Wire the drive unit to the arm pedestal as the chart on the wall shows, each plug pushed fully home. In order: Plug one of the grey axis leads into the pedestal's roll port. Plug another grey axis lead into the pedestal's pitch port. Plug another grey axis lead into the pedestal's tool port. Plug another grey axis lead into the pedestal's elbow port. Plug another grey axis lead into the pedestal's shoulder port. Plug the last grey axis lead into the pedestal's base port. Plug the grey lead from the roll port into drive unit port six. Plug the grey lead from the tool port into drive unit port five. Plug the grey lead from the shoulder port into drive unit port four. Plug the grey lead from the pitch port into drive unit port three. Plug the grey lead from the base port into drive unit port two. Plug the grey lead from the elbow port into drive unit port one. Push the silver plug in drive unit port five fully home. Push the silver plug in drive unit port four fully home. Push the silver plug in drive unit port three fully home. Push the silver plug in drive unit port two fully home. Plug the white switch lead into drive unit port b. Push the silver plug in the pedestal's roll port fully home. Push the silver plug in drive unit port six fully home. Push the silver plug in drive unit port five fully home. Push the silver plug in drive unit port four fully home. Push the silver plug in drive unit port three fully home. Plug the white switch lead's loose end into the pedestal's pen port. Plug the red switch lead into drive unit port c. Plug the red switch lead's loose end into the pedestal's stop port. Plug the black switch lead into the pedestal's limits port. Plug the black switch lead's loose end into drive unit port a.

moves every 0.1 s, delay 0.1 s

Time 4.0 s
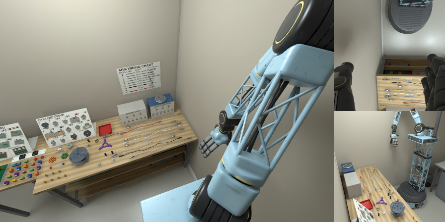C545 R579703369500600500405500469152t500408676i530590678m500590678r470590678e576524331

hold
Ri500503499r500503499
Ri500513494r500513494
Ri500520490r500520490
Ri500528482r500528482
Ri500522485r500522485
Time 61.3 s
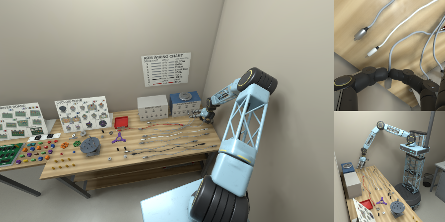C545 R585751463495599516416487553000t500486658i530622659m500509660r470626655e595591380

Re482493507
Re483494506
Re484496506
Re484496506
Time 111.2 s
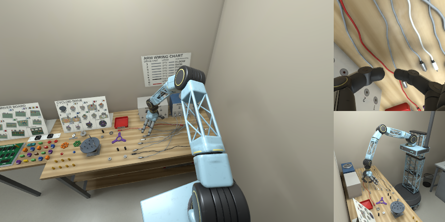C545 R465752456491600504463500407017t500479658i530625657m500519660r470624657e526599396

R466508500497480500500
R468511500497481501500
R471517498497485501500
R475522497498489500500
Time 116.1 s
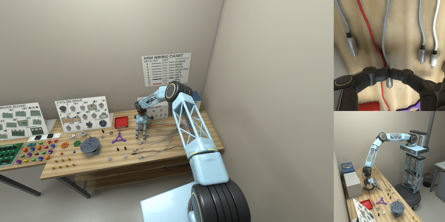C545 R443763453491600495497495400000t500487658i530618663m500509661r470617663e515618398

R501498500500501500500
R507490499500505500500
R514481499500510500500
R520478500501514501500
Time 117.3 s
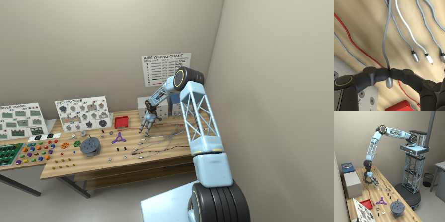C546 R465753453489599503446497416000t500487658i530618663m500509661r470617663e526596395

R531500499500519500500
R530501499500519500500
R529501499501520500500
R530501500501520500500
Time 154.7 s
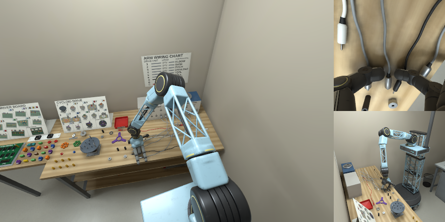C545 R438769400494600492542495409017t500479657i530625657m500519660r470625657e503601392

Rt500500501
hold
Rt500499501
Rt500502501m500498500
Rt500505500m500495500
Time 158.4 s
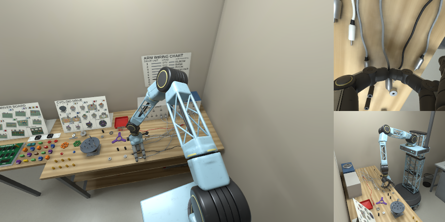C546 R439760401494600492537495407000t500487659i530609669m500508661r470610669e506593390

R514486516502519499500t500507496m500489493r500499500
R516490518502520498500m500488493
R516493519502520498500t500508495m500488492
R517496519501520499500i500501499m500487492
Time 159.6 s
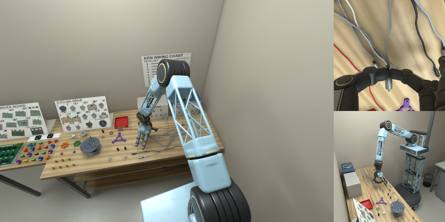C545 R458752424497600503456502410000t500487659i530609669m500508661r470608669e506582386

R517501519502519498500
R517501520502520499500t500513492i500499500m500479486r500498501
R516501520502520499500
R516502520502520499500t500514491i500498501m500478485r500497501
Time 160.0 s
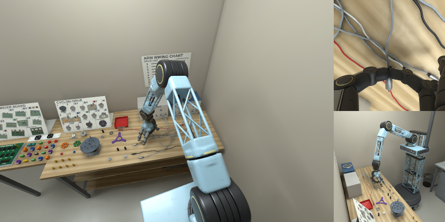C545 R466753433501600506430505429000t500488659i530608670m500508661r470606671e505582386

R515502520502520498500i500496502m500477484r500497502
R514502521502520498500
R514502521502520499500t500515490i500495502m500476483r500498501
R514503522502520499500
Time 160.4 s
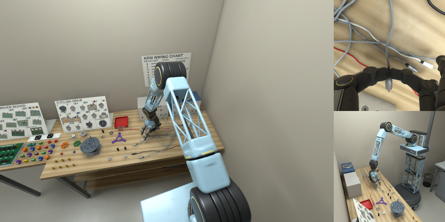C545 R472754440504600508415508448000t500488659i530604671m500508661r470603672e503584386

R514503522502520499500t500516489i500497502m500475481r500498501
R512504523502519499500
R509506528502516499500i500498502m500473480r500498501
R505509534501512499500t500517488i500497501r500497502
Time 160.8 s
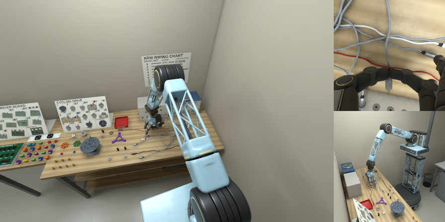C545 R477755450508599509404510474000t500488659i530601673m500508661r470601673e502588388

R501510538501507499500
R497510537t500518487i500497501m500472478r500497501
R496506531
R496503524i500498501m500471478r500497501
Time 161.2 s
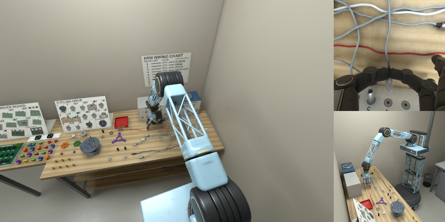C546 R478759464510599508402511486000t500488659i530598674m500508661r470598675e502600391

R497500515t500517488i500497502m500473480r500498501
Rt500513491i500495502m500478485r500495502
Rt500510494i500494503m500483489r500494503
Ri500497501m500484490r500497501
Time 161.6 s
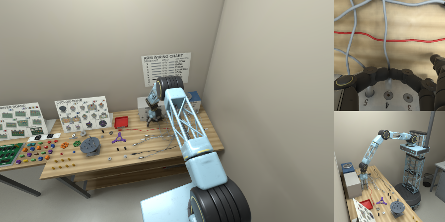C546 R477760471510599508402511486000t500488659i530595676m500508662r470595676e503605393

Ri500501500r500500501
R500500501r500502499
R501500505499499501500
R501501508
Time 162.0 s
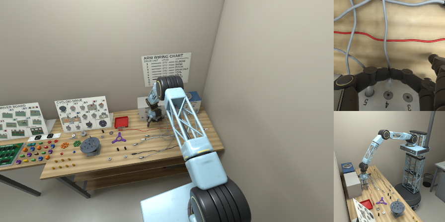C545 R477760471510599509402511486000t500488659i530593677m500508662r470593677e503605393

R501501508
R500501506
R499500505
R500500505
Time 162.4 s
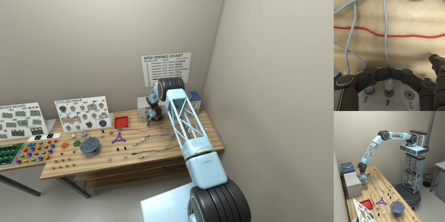C545 R477760474509599508402510485000t500488659i530594677m500508662r470593677e505608394

Ri500501499r500501500
Rt500512492m500481487
Rt500514491m500478485
Rt500515489m500476482
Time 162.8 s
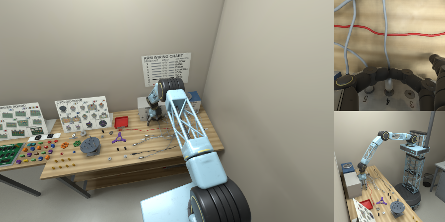C545 R477760474509599508402510485000t500488659i530594676m500508662r470594676e505609394

Rt500517488m500472479
R499497502502498501500t500519487m500471477
R498495502503497501500
R497493503504497501500
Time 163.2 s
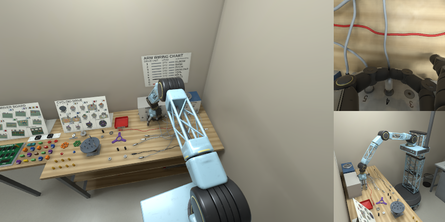C545 R477760474508599509402510484000t500488659i530595676m500508662r470594677e505608394

R496492504505497501500m500470476
R496491505
R496491507504498500500
R497492509
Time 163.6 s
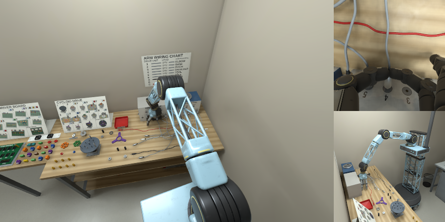C545 R476758475508599514402510481000t500488660i530595676m500508662r470594677e503604393

R497492510
R496492511t500520485
R496493512502499501500
hold
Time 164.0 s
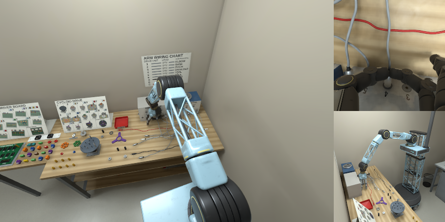C545 R475758476508599514402510480000t500487660i530595676m500508662r470594677e503605393

R497494509
hold
hold
R499497505t500519486i500501500m500470477r500501499
R500499501t500512491i500510495m500481485r500511495
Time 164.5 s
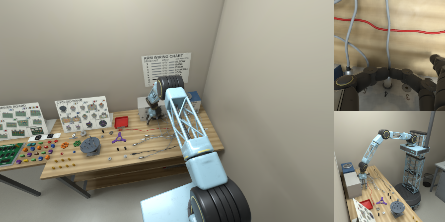C545 R476758476508599514402510480000t500487660i530595676m500508662r470594677e504605393

R500500500t500499496i500517491m500500494r500523486
Rt500492499i500521487m500510498r500522486
Rt500490498i500516489m500512498r500519486
Rt500491500i500514489m500512501r500511491
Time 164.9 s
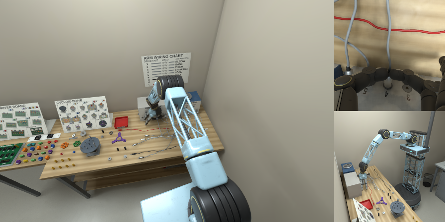C545 R476758476507598516403510480009t500483658i530615664m500515659r470617663e503604393

Ri500510493m500505501r500507495
R500499499t500499500r500504497
R500495498m500499500
R500490496
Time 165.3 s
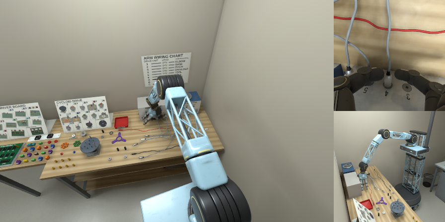C545 R476757475507598516403510480019t500478658i530624657m500520660r470625657e503603392

R502483491
R503479483
R502484472
R501494462
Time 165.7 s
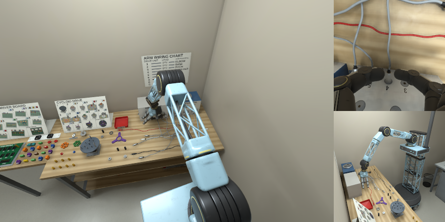C545 R476750469507598516403510480018t500478658i530624657m500520660r470623659e503593389

R500500459499497500500
R500500461498493500500
R499499470498488500500
R498500479498484500500
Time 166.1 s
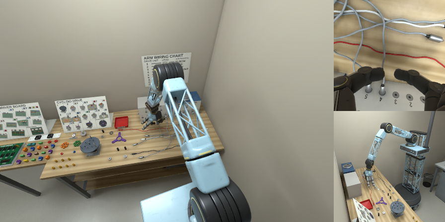C545 R476750455505599516404510474018t500478658i530624657m500520660r470623659e501585386

R497501485497481500500
R496500487497481501500
R495499487497481501500
R493499487497481501500
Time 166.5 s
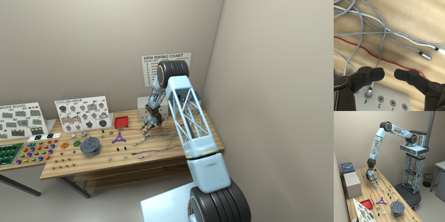C546 R475750448501599514414508449018t500478658i530624657m500520660r470623659e506583386

R491500488497481501500
R490500489497481501500
R489500491498481501500
R488500492498481501500
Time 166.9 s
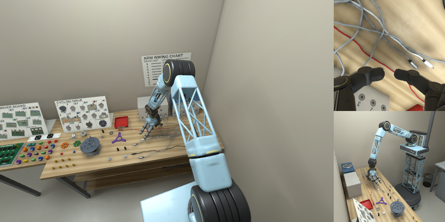C545 R470750443497600509434505425018t500478658i530624657m500520660r470623659e513583389

R488501492497482501500
R489503492497482502500
R490505492497481502500
R490507492498481501500
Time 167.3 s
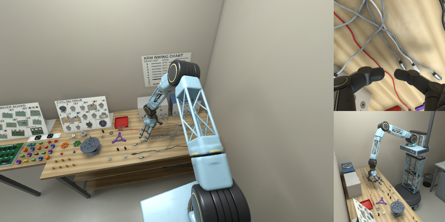C545 R465751440493600504456501410018t500478658i530624657m500520660r470623659e520587391

R491509493498481501500
R492512493497481501500
R495513496497481501500
R496514496498481501500
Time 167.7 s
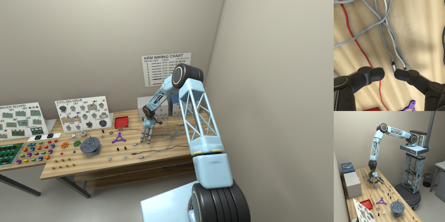C545 R462756437492600499482497402018t500478658i530624657m500520660r470623659e524594394

R498514496498482501500
R498515495498484501500
R498517496499490501500
R499516497
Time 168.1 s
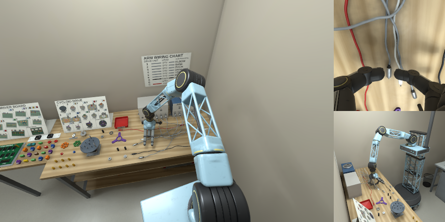C545 R461761435492600495503495400018t500478658i530624657m500520660r470623659e527601397

R498510497
R500504498500500500500
hold
hold
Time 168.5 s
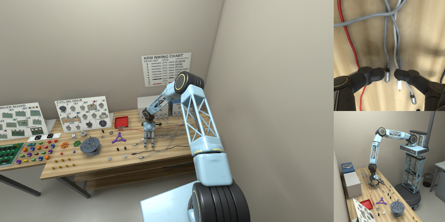C545 R461765434492600494504495400018t500478658i530624657m500520660r470623659e527604397

hold
R500506501500501500500
R500513502
R498515502
R496511501
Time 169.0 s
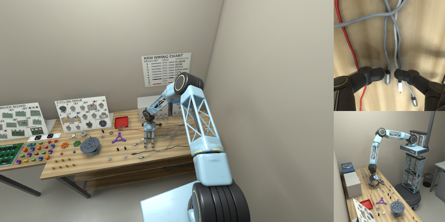C545 R461767435492599494503495400018t500478658i530624657m500520660r470623659e527607398

R496505500
hold
hold
hold
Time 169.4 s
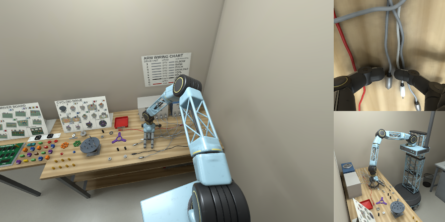C545 R460770435492600494503495400018t500478658i530624657m500519660r470623659e525609398

hold
Rt500502500m500498500
Rt500505500m500495500
hold
Rt500504500m500495500
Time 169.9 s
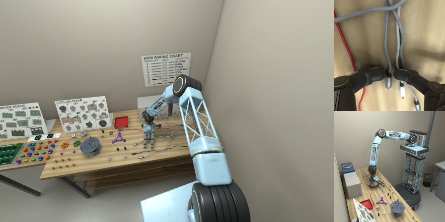C545 R460770435492599494503495400011t500482658i530624657m500516660r470623659e525609398

Rt500504500m500495500
hold
Rt500504500m500495500
Rt500504500m500495500
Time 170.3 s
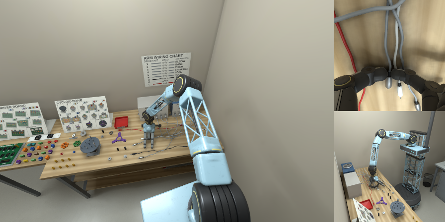C545 R460770435492599494503495400004t500485658i530624657m500512660r470623659e525609398

Rt500504500
Rt500501499m500498499
Rt500503497i500498502m500494497r500500499
Ri500496504r500499501
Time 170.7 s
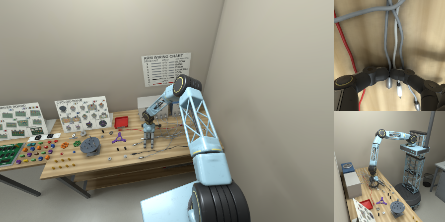C545 R460770435492599494503495400001t500487658i530624657m500511660r470622659e525609398

Rt500503498i500495505r500499501
Ri500495504
Ri500499501
Rr500499500
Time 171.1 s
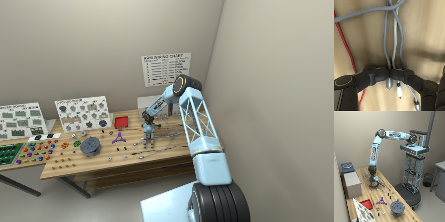C545 R460770435492600494503495400000t500487658i530617664m500510660r470621660e525609398

R500500500
R500498500
R500495500r500498502
R500491500
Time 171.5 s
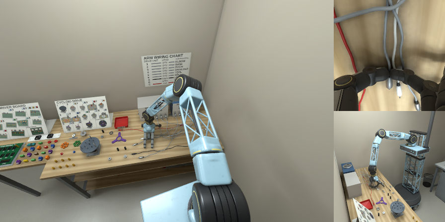C545 R460770435492600494503495400000t500487658i530620661m500510660r470620661e525609398

R500487500
R500484500
R500485500
R500491500
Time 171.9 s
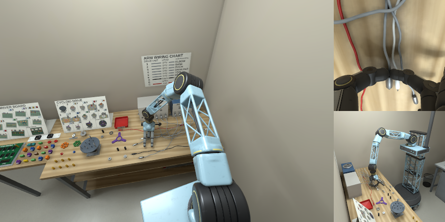C545 R460764435492600495503495400000t500487658i530620661m500510660r470618663e526605397

Rr500501499
hold
hold
R501492501500506500500r500499500
R502485502501513499500
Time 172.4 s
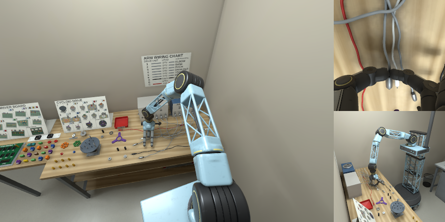C545 R460763435492599494503495400000t500487658i530620661m500510660r470618662e526603397

R503481502502517499500
R502483502502519499500
R504485505502520498500
R506487508502520498500
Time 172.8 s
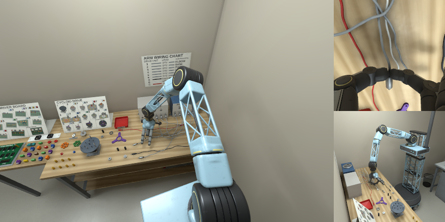C545 R461757436492600498482497402000t500487658i530620661m500510660r470617663e524595395

R508491509502520498500
R509495512502520498500
R509498513502520499500
R509501513502519499500
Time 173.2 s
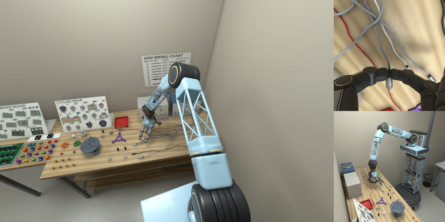C545 R464753440494600503454500411000t500487658i530620661m500510660r470617663e518589392

R509502513502519498500
R507503514502520498500
R505504515503520498500
R505504515502520498500
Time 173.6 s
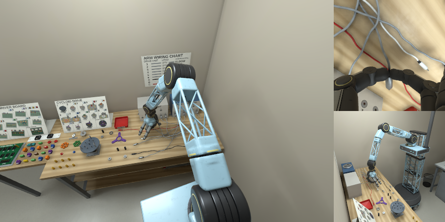C545 R468754447498600507429504430000t500487658i530620661m500510660r470617663e511589390

R503504516502520498500
R501504516502520498500
R499505515503520499500
R498506515503519499500
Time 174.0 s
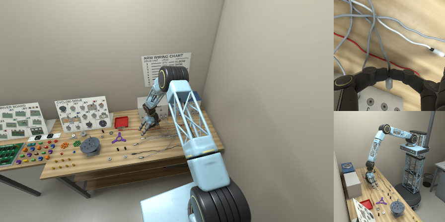C546 R469755453503599510412507453000t500487658i530620661m500510660r470617663e504592389

R498506515503519498500
R497506517502519498500
R496505521502514499500
R496505525501508499500
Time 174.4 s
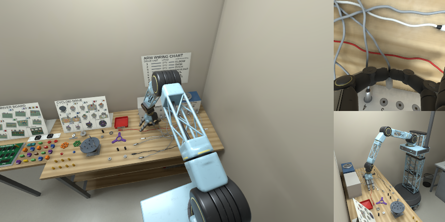C546 R468758458507599512403510476000t500487658i530620661m500510660r470617663e498596389

R496503524501504500500
R496502519
R498500511
hold
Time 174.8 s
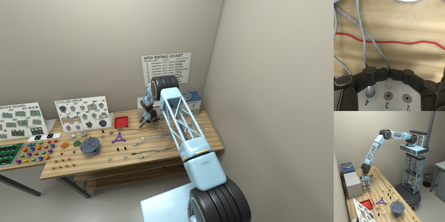C545 R466759468509599512402510484000t500487658i530620661m500510660r470617663e497605391

hold
hold
R500498504500501500500
R500497508499502500500
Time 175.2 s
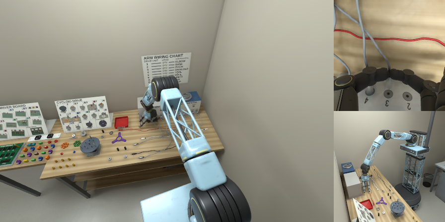C545 R466759469509599512402510484000t500487658i530620661m500510660r470617663e497605391

R500498508
R500500506
R499500505
R499500504
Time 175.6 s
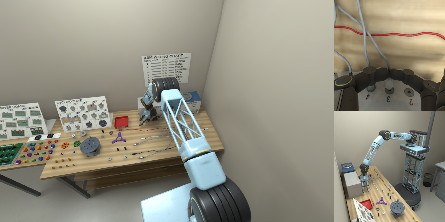C546 R466759472509599511402510485000t500487658i530620661m500510660r470617663e498607391

R500500503
hold
hold
hold
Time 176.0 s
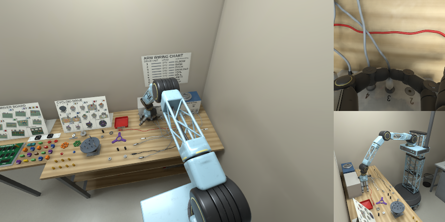C545 R466759473509599511402510486000t500487658i530620661m500510660r470617663e498608392

R498498502502498500500
R497497503504497501500
R497497504506496501500
R497497506506497501500
